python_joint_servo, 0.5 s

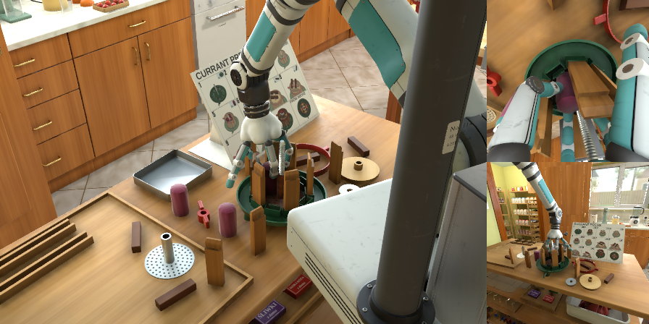R joints -7 50 93 -6 48 162, 583 41 109, -18 -10 -98, -85 -48 21, 38, tips 0 -26 146, 110 -36 132, 16 23 147, -15 22 146, -109 -35 132. Torso joints 830. Base. Camera -372 504 847, 77 -32 -56, -40 -92 -3
arm.servo_j([-0.116, 0.868, 1.626, -0.110, 0.838, 2.825])
arm.gripper.move(0.038)
arm.move_thumb(0.000, -0.026, 0.146)
arm.move_index(0.110, -0.036, 0.132)
arm.move_middle(0.016, 0.023, 0.147)
arm.move_ring(-0.015, 0.022, 0.146)
arm.move_little(-0.109, -0.035, 0.132)
torso.move(0.830)
base.move(0.000, 0.000, 0.000)

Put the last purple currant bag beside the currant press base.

arm.servo_j([-0.114, 0.763, 1.656, -0.105, 0.913, 2.814])
arm.gripper.move(0.023)
arm.move_thumb(0.000, -0.013, 0.140)
arm.move_index(0.098, -0.032, 0.140)
arm.move_middle(0.010, 0.014, 0.142)
arm.move_ring(-0.009, 0.014, 0.141)
arm.move_little(-0.098, -0.032, 0.141)
